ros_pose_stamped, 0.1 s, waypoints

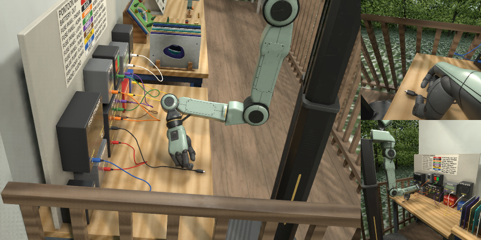R 290 160 33, -48 -5 -88, -10 100 0, 11, tips 22 35 129, 23 78 131, 8 52 90, -13 48 79. Base. Camera 80 1264 964, 20 -82 -54, -96 -28 6
pose: {position: {x: 0.2901, y: 0.1601, z: 0.0326}, orientation: {x: 0.046, y: -0.968, z: 0.012, w: 0.248}}
gripper: {position: 0.0114}
thumb: {thumb_x: 0.0224, thumb_y: 0.0346, thumb_z: 0.1289}
index: {index_x: 0.0232, index_y: 0.0779, index_z: 0.1306}
middle: {middle_x: 0.0079, middle_y: 0.0523, middle_z: 0.0896}
ring: {ring_x: -0.0134, ring_y: 0.0485, ring_z: 0.0793}
base: {forward: 0.0000, left: 0.0000, turn_left: 0.000}

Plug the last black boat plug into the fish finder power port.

pose: {position: {x: 0.2625, y: 0.1632, z: 0.0114}, orientation: {x: 0.089, y: -0.964, z: 0.025, w: 0.248}}
gripper: {position: 0.0118}
thumb: {thumb_x: 0.0217, thumb_y: 0.0342, thumb_z: 0.1285}
index: {index_x: 0.0233, index_y: 0.0772, index_z: 0.1304}
middle: {middle_x: 0.0078, middle_y: 0.0524, middle_z: 0.0898}
ring: {ring_x: -0.0134, ring_y: 0.0485, ring_z: 0.0794}
base: {forward: 0.0001, left: 0.0000, turn_left: 0.000}
